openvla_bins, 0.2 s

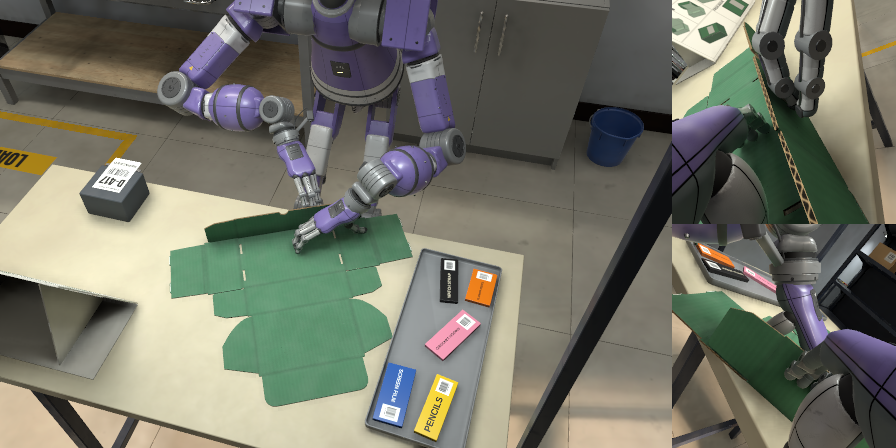R -70 -72 1511, 11 82 57, 38 49 -78, 96, tips 15 -12 123, 21 106 124, 4 107 125, -12 106 122. L -15 40 1476, 0 68 74, 97 -17 17, 96, tips 15 37 105, 21 -129 107, 4 -130 107, -13 -131 105. Base. Camera 1916, -2 -67 -74

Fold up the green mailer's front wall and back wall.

127 121 132 128 128 128 255 128 128 128 128 128 128 128 128 128 128 128 128 128 128 128 128 128 128 255 128 128 128 128 128 128 128 128 128 128 128 128 128 128 128
